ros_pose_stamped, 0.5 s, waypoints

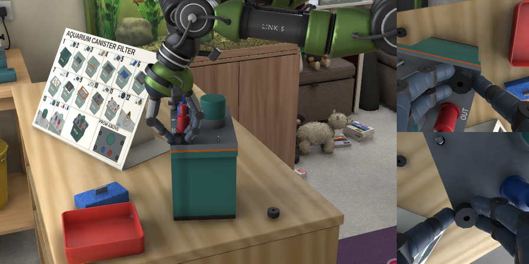R 709 -99 205, 6 12 -99, 16 98 13, 18, tips 0 -17 144, 12 17 146, -12 19 146. L 709 79 208, -12 -7 -99, 98 12 -13, 18, tips 0 18 145, 12 -17 147, -12 -18 147. Base. Camera 666 1128 672, 0 -92 -40, -100 0 -2
right_pose: {position: {x: 0.7092, y: -0.0994, z: 0.2053}, orientation: {x: 0.082, y: 0.994, z: 0.061, w: 0.026}}
right_gripper: {position: 0.0176}
right_thumb: {thumb_x: 0.0000, thumb_y: -0.0169, thumb_z: 0.1443}
right_index: {index_x: 0.0115, index_y: 0.0171, index_z: 0.1459}
right_middle: {middle_x: -0.0115, middle_y: 0.0186, middle_z: 0.1461}
left_pose: {position: {x: 0.7087, y: 0.0794, z: 0.2076}, orientation: {x: -0.658, y: -0.749, z: 0.067, w: 0.022}}
left_gripper: {position: 0.0185}
left_thumb: {thumb_x: 0.0000, thumb_y: 0.0179, thumb_z: 0.1455}
left_index: {index_x: 0.0115, index_y: -0.0173, index_z: 0.1466}
left_middle: {middle_x: -0.0115, middle_y: -0.0180, middle_z: 0.1471}
base: {forward: 0.0000, left: 0.0000, turn_left: 0.000}

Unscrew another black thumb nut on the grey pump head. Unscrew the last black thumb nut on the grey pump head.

right_pose: {position: {x: 0.7087, y: -0.0994, z: 0.2015}, orientation: {x: -0.487, y: 0.870, z: 0.072, w: -0.013}}
right_gripper: {position: 0.0000}
right_thumb: {thumb_x: 0.0000, thumb_y: 0.0179, thumb_z: 0.1207}
right_index: {index_x: 0.0115, index_y: -0.0097, index_z: 0.1316}
right_middle: {middle_x: -0.0115, middle_y: -0.0119, middle_z: 0.1304}
left_pose: {position: {x: 0.7093, y: 0.0796, z: 0.2110}, orientation: {x: -0.126, y: -0.990, z: 0.066, w: -0.019}}
left_gripper: {position: 0.0000}
left_thumb: {thumb_x: 0.0000, thumb_y: -0.0099, thumb_z: 0.1307}
left_index: {index_x: 0.0115, index_y: 0.0035, index_z: 0.1374}
left_middle: {middle_x: -0.0115, middle_y: 0.0047, middle_z: 0.1365}
